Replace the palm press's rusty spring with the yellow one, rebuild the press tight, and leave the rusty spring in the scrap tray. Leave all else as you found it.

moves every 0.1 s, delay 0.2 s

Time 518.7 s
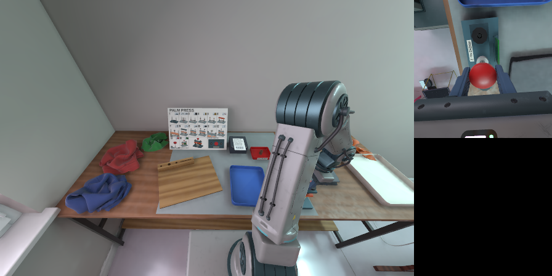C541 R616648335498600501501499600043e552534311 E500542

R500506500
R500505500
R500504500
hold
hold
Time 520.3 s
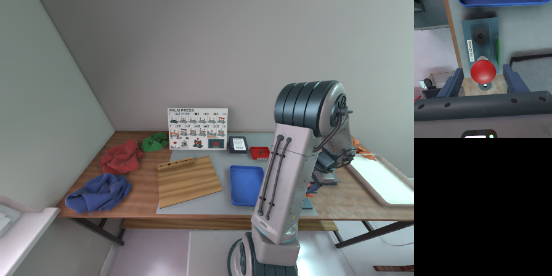C541 R616646335498600501501499600070e551534311 E500542

R466487507499500494500
R458495509499500492500
R455497509500500492500
R454498508500500493500
R454498508500500493500e481493471
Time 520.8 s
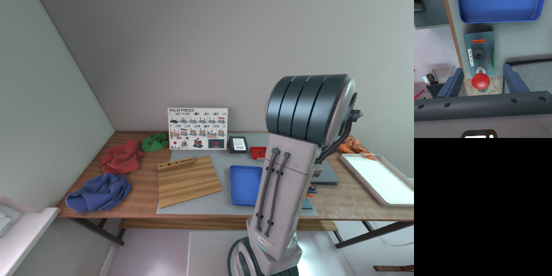C541 R601637338507600500501500600070e540527297 E500542

R454497508499500492500
R453496508499500492500
R453496508500500492500
R454497509500500493500
R453497509500500493500e469503493
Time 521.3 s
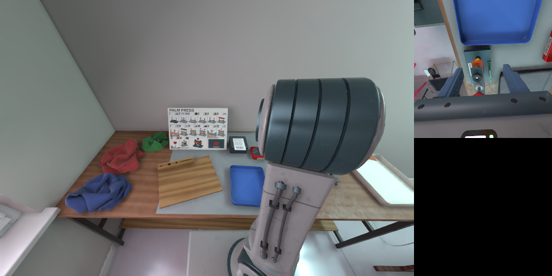C541 R577635342521598500501500600070e531524283 E500542

R453497509499500493500
R452497508500500492500
R453497507500500492500
R453497507500500493500
R454497508499500493500
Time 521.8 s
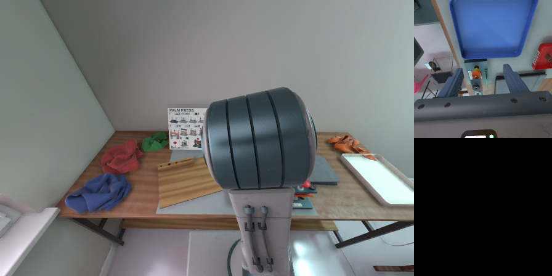C541 R554634346534594500501500600070e515526278 E500542

R455498509499500493500
R455498508500500493500
R456497508500500493500
R456496508500500492500
R455496509499500492500
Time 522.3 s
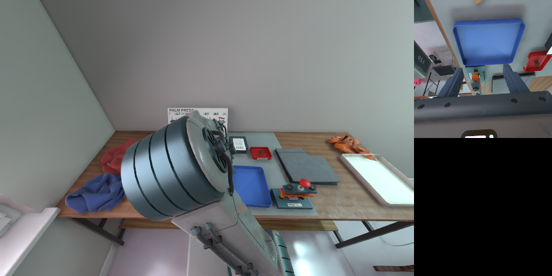C541 R530632350546589500501500600070e495534275 E500542

R455498509499500493500
R464498508500500495500
R477499506500500496500
R489499503
hold
